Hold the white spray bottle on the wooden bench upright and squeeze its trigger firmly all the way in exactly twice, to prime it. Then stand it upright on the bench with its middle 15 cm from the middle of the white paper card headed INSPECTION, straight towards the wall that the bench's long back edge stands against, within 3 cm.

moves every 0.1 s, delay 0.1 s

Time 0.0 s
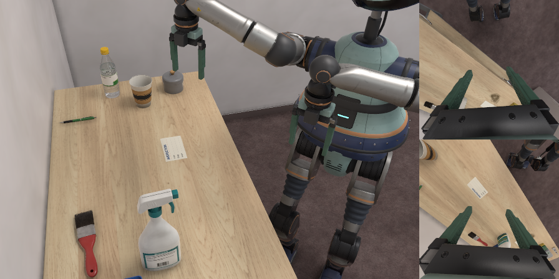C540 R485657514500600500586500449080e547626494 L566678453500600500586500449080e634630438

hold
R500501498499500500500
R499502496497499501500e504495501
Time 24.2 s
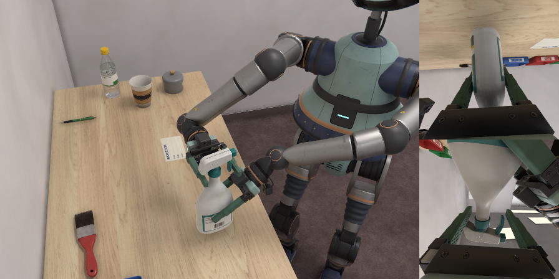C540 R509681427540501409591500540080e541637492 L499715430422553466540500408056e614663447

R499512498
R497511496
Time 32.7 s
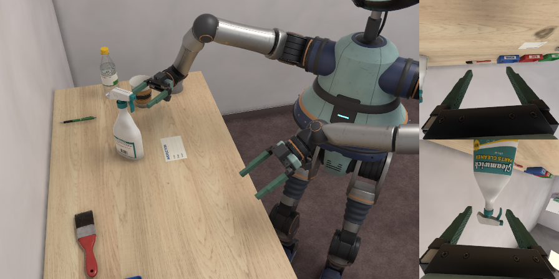C540 R440695531446500416584500446080e498637548 L527702442422552466540500408080e635651432

hold
hold
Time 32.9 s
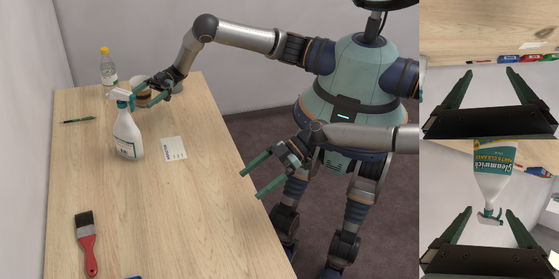C540 R440695531446500416584500446080e498637548 L527702442422552466540500408080e635651432

hold
hold
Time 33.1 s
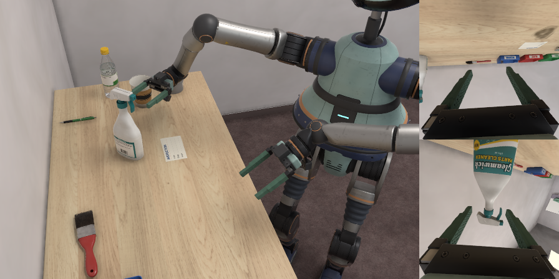C540 R440695531446500416584500446080e498637548 L527702442422552466540500408080e635651432

hold
hold
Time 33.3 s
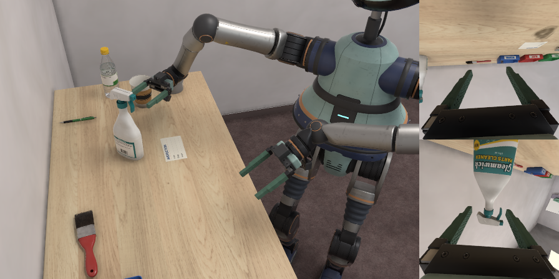C540 R440695531446500416584500446080e498637548 L527702442422552466540500408080e635651432

done
